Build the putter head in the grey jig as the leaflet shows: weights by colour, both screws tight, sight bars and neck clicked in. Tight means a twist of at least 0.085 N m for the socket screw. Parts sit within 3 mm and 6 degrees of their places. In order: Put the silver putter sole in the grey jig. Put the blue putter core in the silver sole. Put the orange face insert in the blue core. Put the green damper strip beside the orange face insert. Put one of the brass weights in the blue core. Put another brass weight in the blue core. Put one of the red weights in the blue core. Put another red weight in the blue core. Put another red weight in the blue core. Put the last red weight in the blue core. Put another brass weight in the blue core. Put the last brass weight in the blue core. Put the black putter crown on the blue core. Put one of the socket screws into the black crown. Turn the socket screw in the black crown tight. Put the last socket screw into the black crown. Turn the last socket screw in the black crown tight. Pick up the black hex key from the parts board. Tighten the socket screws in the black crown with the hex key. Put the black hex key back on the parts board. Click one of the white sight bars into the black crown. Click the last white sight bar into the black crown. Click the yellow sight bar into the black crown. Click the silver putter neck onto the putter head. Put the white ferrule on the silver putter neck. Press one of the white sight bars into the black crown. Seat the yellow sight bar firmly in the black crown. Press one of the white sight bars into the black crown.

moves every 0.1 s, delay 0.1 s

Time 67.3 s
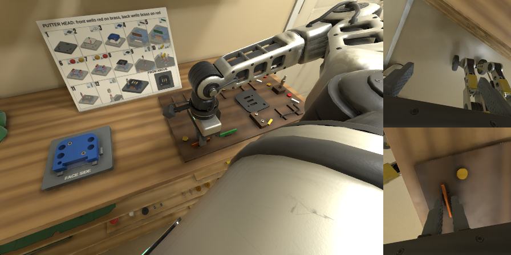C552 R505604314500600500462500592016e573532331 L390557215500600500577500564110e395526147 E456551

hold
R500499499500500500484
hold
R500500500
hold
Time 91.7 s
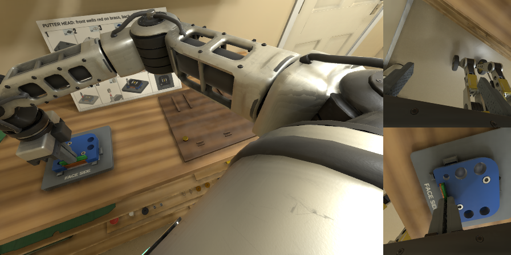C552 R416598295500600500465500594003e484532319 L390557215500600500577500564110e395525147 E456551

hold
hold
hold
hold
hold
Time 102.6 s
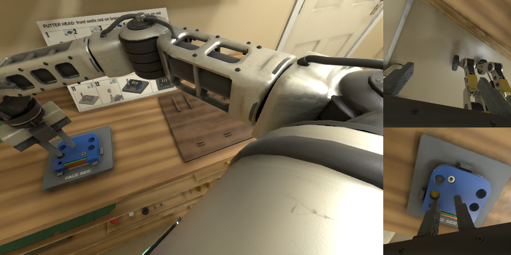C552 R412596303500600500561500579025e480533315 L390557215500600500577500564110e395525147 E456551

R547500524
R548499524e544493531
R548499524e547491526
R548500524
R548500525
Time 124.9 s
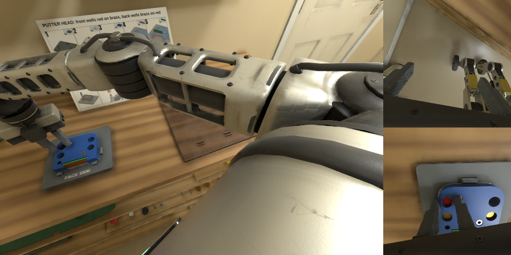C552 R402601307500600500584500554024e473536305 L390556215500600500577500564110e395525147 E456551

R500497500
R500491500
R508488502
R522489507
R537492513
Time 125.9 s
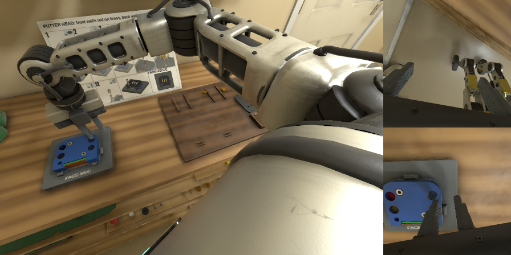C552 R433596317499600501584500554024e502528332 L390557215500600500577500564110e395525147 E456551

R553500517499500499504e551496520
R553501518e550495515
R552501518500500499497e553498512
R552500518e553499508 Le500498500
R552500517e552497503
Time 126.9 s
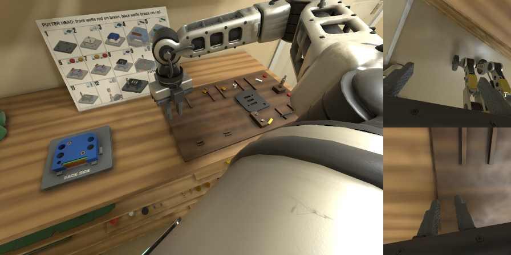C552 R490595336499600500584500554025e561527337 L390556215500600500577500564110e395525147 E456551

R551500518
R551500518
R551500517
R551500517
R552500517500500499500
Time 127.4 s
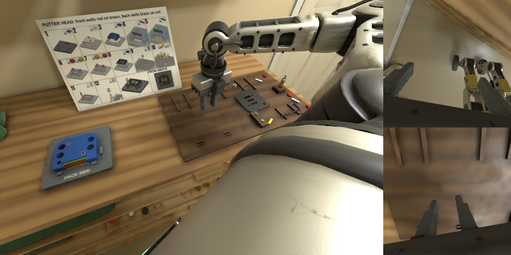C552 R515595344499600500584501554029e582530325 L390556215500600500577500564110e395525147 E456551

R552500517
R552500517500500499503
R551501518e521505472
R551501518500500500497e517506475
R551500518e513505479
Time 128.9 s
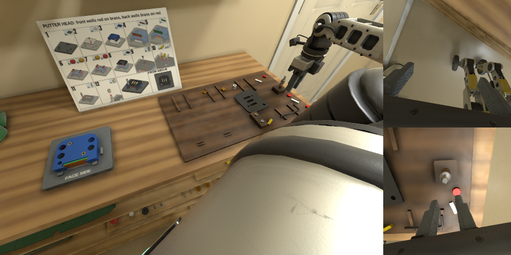C552 R597597372499600500584501554028e603535300 L390557215500600500577500564110e395526147 E456551

R506509503
hold
hold
hold
hold
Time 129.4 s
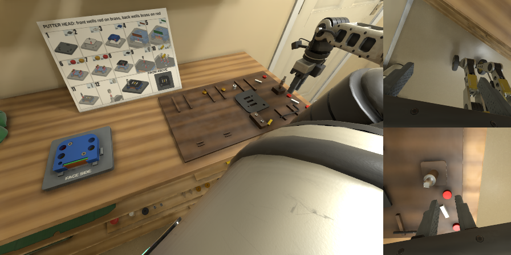C552 R600600373499600500584500554028e602535302 L390557215500600500577500564110e395526147 E456551

hold
R499500500
hold
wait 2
R500508501
R500516502
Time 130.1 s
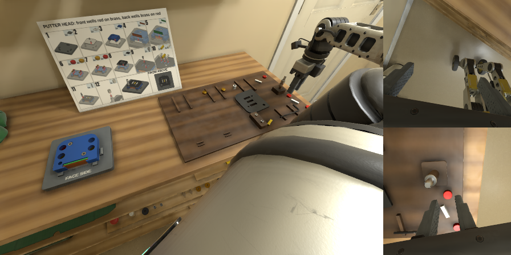C552 R599601373500600500584500554028e602535302 L390557215500600500577500564110e395525147 E456551

R500517502
R500513501
R500508500
hold
hold
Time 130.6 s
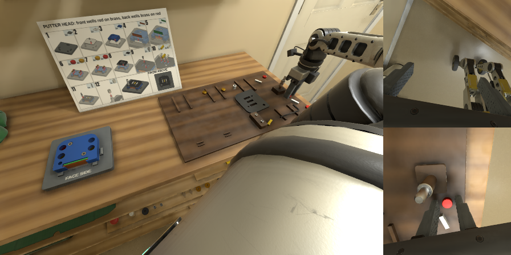C552 R599607374500600500584500554028e601535304 L390557215500600500577500564110e395525147 E456551

R500499500500500500472
hold
hold
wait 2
R500495500
R500491500
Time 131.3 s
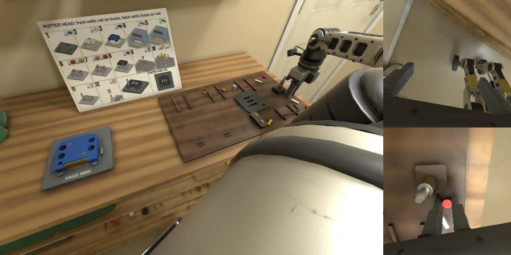C552 R599607374500600500584500554016e601535304 L390557215500600500577500564110e395525147 E456551

hold
R500498500
hold
hold
hold
R499494500
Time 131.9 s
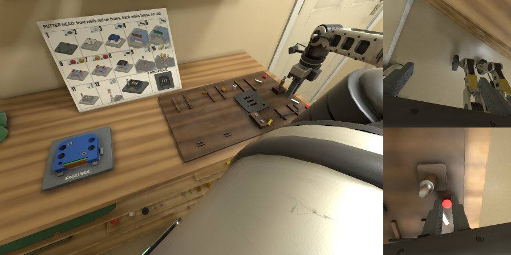C552 R599605374500600500584500554016e601535303 L390557215500600500577500564110e395525147 E456551

R497487499
R490480496500501500500e504501493
R480477493e504504493
R466484489500502500500
R454494486
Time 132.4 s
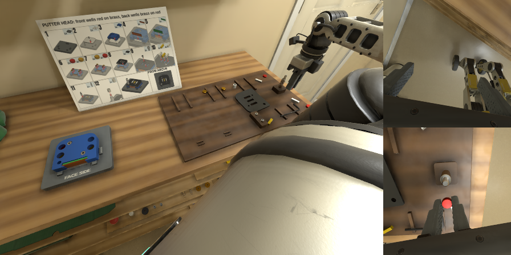C552 R590595371500600501585500552016e603535300 L390557215500600500577500564110e395525147 E456551

R450500482499501500500
R448501482499501500500
R448501483e497501506
R448500484500502501500e496502508
R449500483e492500514
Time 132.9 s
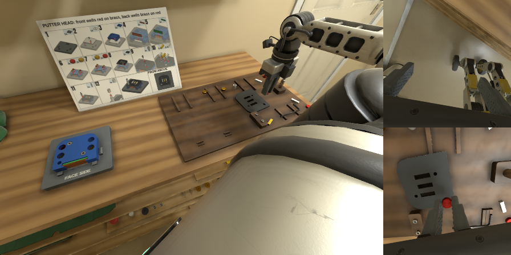C552 R565594362500600500586499551016e603534300 L390556215500600500577500564110e395525147 E456551

R449500483
R449500484499501500500
R448500484499502500500
R448499483500502501500
R448499482
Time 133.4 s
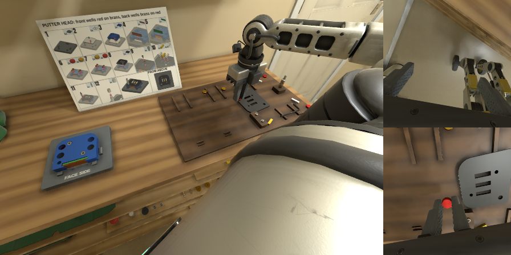C552 R537594353500600500588500548016e597532310 L390556215500600500577500564110e395525147 E456551

R448499482500501500500
R448500483500502500500
R449499483
R449499483500501501500e461492528 Le501500500
R450499483
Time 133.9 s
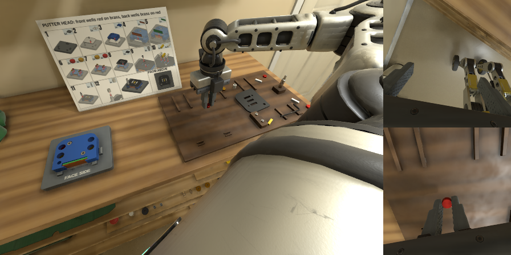C552 R509594343500600500589500546016e581530326 L390556215500600500577500564110e395525147 E456551

R450499484500502500500
R449501483
R448501483499501501500
R449500483500501501500
R449500483500502500500e446496508
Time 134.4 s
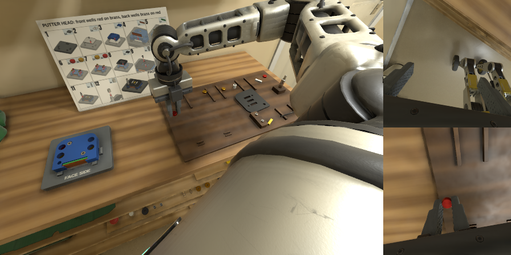C552 R481594334500600500590500544016e555527338 L390556215500600500577500564110e395525147 E456551

R448500483
R448499483500501501500
R449499483500501501500
R450500483500501501500
R449500483500501501500
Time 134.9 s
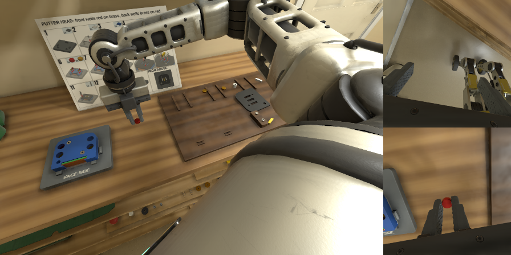C552 R453593325500600500591500541016e525525340 L390555215500600500577500564110e394525148 E456551

R449500483500502501500
R450500483
R452501484501501500500
R460504487501501500500
R470507490
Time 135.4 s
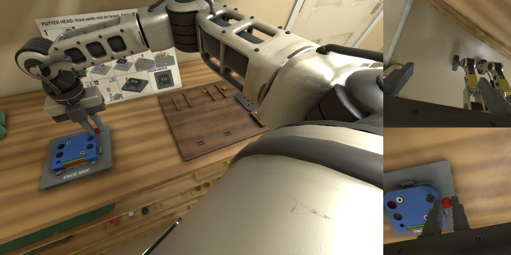C552 R424594315501600500592499539016e494528327 L390556215500600500577500564110e395525148 E456551

R484510496
R495510500
R501507501
hold
hold
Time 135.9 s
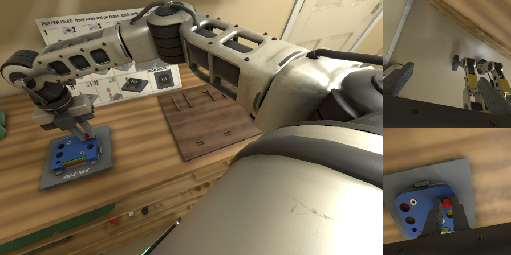C552 R420598313500600500592500539016e490530325 L390555215500600500577500564110e395525148 E456551

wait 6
R500501501
R500503501
R501505500
R500505500
hold
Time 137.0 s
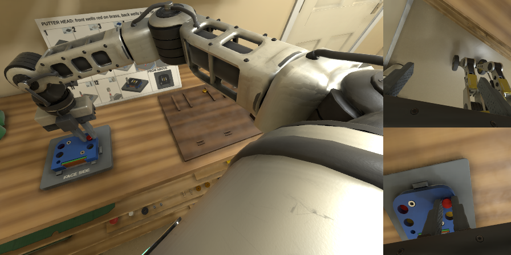C552 R420599313500600500592500539016e490531325 L390555215500600500577500564110e395525148 E456551

hold
hold
R500500500500500500515
R500500500500500500508
hold
hold
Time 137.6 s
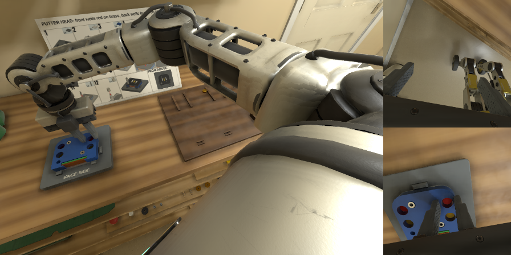C552 R420599314500600500592500539024e490531325 L390555215500600500577500564110e395525148 E456551

R500497500
R500491500
R509488502
R524489505
R538493509
R547497511
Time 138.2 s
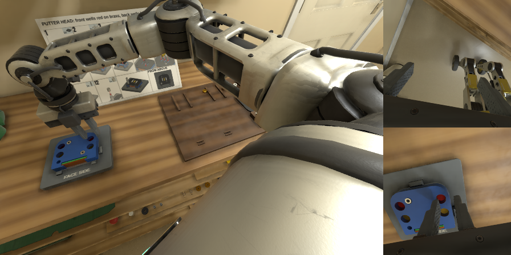C552 R425595315500600500592500539024e495529328 L390556215500600500577500564110e395525148 E456551

R552500511
R553500512
R553500512
R554501511
R554501511500500500504
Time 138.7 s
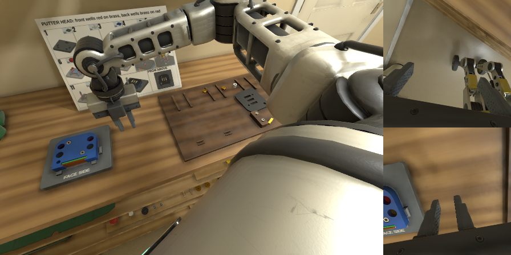C552 R452594321499600500592500538024e521527339 L390555215500600500577500564110e395525148 E456551

R554500512
R554500512
R553500511499500499497e553498492
R552500511
R552500512500500499500
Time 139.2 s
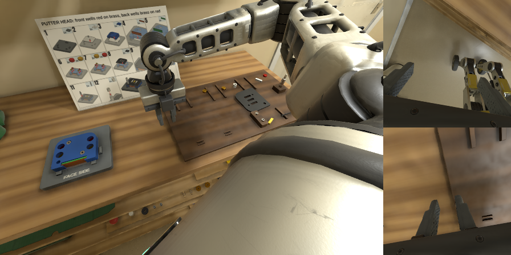C552 R482594327499600500592501538025e552526339 L390555215500600500577500564110e395525148 E456551

R553501512
R553500512
R553500512
R552499512500500500504
R553500512
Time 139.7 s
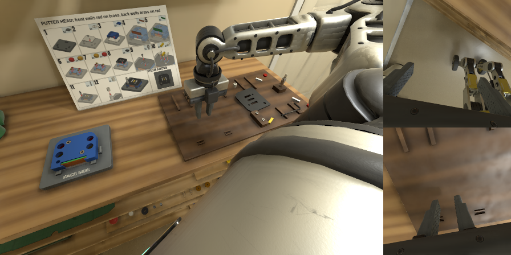C552 R510594334499600500592501538025e582529325 L390555215500600500577500564110e394525148 E456551

R553500512
R553501512
R552501512e525506461
R552501512e520507463
R552501511500500499503e516505466
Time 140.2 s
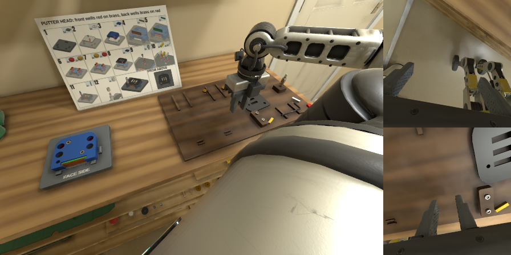C552 R542594341499600500592501538029e603534299 L390555215500600500577500564110e394525148 E456551

R553500511e514504467
R553500511500500499495e510503472
R553500511500500500496e507501477
R552500512e505500482
R552500512e504500485
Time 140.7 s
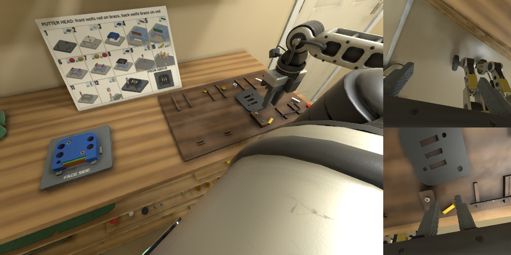C552 R571595347499600500592501538028e609535285 L390556215500600500577500564110e395525148 E456551

R552500512e502501491
R553500512e501501495
R553500512e500501499
R549501511
R543503510
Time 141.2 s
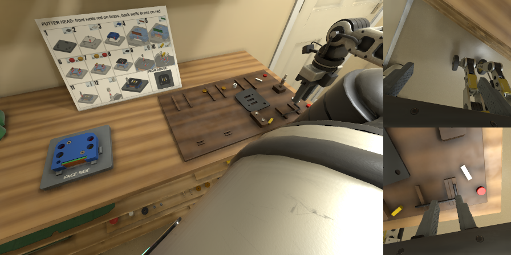C552 R600595353499600499592501538028e609536282 L390556215500600500577500564110e395525148 E456551

R531506507
R516509504
R505508502
R501504501
hold
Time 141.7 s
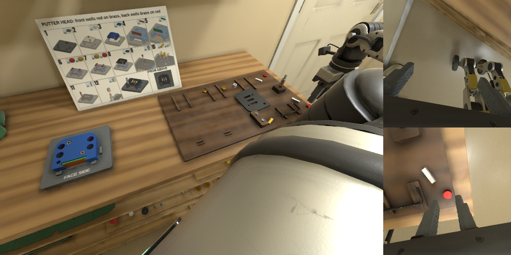C552 R611598356499600500592501538028e609536284 L390556215500600500577500564110e395525148 E456551

hold
R500508501
R500515501e499506501
R499517501
R500514500
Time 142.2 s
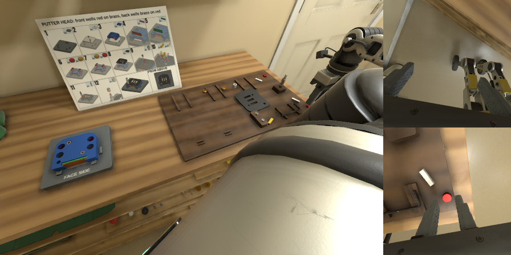C552 R611602356499600500592501538028e608537285 L390556215500600500577500564110e395525148 E456551

R500507500
R500502500
hold
R500500500500500500472
hold
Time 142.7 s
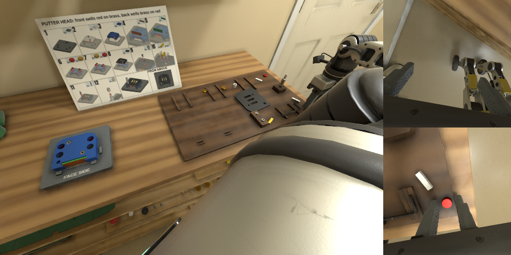C552 R611605356499600500592501538028e608537286 L390555215500600500577500564110e395525148 E456551

hold
hold
R500497500
R500493500
R499492500
hold
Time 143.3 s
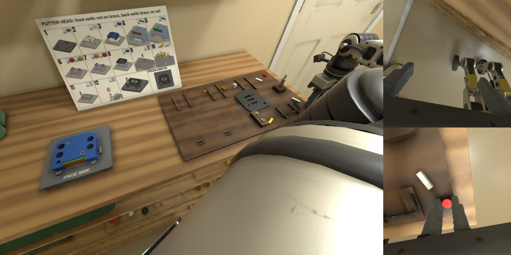C552 R611603356499600500592501538016e608537285 L390555215500600500577500564110e395525148 E456551

hold
hold
R500494500
R498487500
R489480497
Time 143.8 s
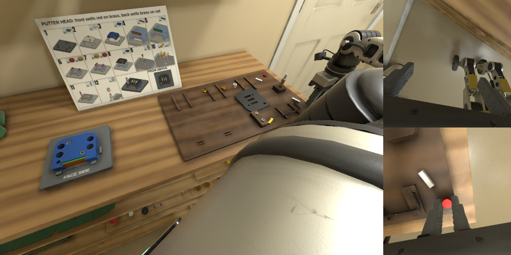C552 R611601356499600500592501538016e608536285 L390555215500600500577500564110e395525148 E456551

R478477495e502498491
R464484490e502501491
R453494487500500500500e501502494
R449499486
R448501487
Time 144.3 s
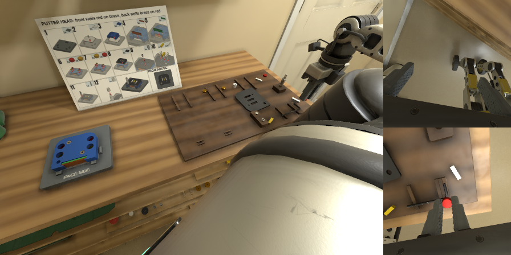C552 R596593352500600500592500538016e609536281 L390556215500600500577500564110e395525148 E456551

R447501486e499500506
R446501486e498501510
R446500485e496501515
R447500485e494500520
R448500485e493499523
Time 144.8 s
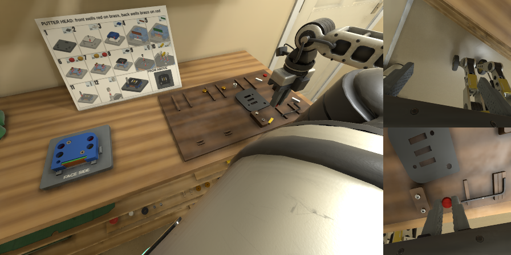C552 R564593344500600500592500538016e608535288 L390555215500600500577500564110e395525148 E456551

R449500485e490497528
R449499486e486497533
R448499486
R447499487
R447500486
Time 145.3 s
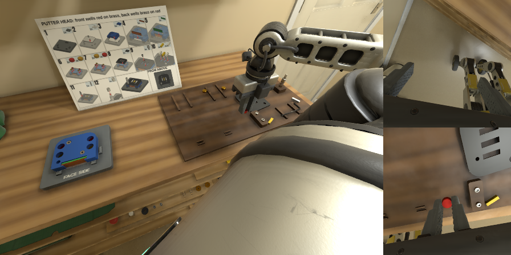C552 R536593336500600500592500538016e599533307 L390555215500600500577500564110e395525148 E456551

R447500485
R447500485
R447500486
R448500487
R449500486e446491531
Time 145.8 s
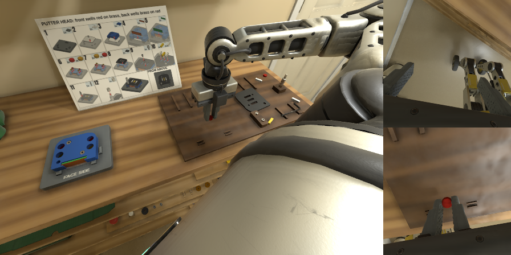C552 R510593329500600500592500538016e581530326 L390555215500600500577500564110e395525148 E456551

R449500486e445491527
R448500486e441493521
R447501485e441495516
R447499485
R447498485
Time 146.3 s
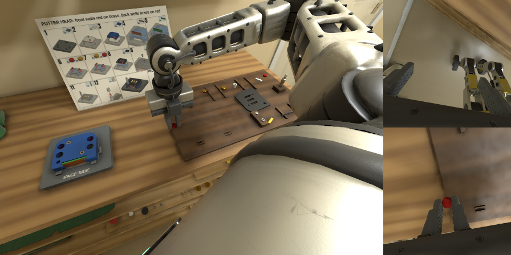C552 R482593321500600500592500538016e550526339 L390556215500600500577500564110e395525148 E456551

R447500485
R447500486
R448500486
R448500486e449500487
R448500487e450501483
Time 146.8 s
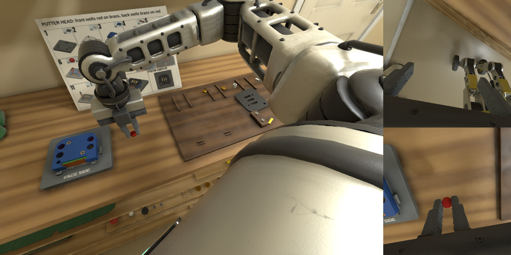C552 R452593313500600500592500538016e519526338 L390556215500600500577500564110e395525148 E456551

R448500487e451502479
R448500486
R448499487
R448500487
R450501487
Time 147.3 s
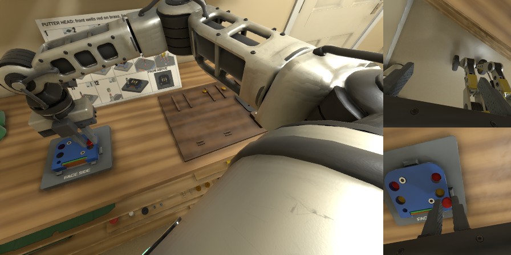C552 R424593305500600500592500538016e492528326 L390556215500600500577500564110e395525148 E456551

R459504489
R469506492
R483509497
R495510501
R500507502
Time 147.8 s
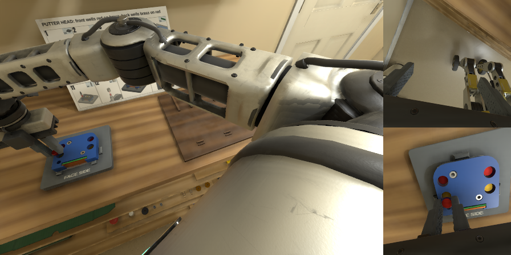C552 R404597299500600500592500538016e475533309 L390556215500600500577500564110e395525148 E456551

hold
hold
hold
hold
R500502501
R500504501
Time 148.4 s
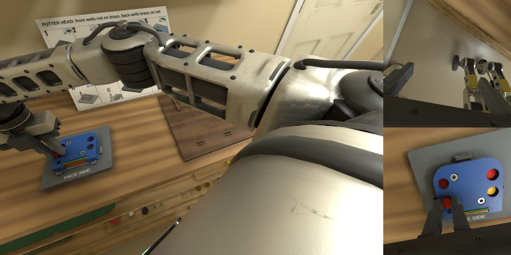C552 R404598299500600500592500538016e475533309 L390556215500600500577500564110e395525148 E456551

R500505500
R500505500
hold
hold
hold
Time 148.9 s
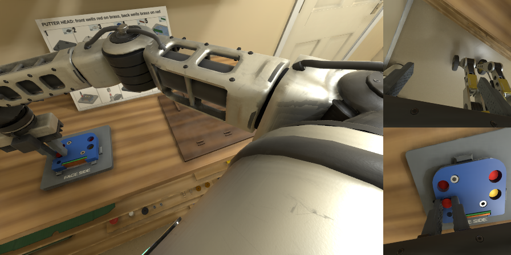C552 R404600299500600500592500538016e475534308 L390556215500600500577500564110e395525148 E456551

R500500500500500500515
R500500500500500500508
hold
hold
R500497500
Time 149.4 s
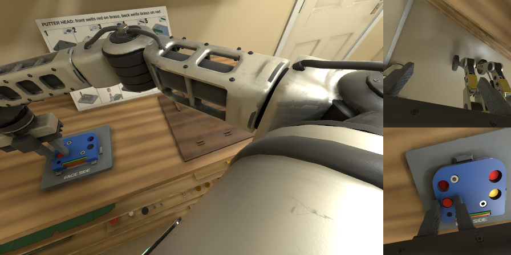C552 R404600299500600500592500538024e475534308 L390556215500600500577500564110e395525148 E456551

R500491500
R507488505
R521489513501501500500
R534493521
R542497526501501501500
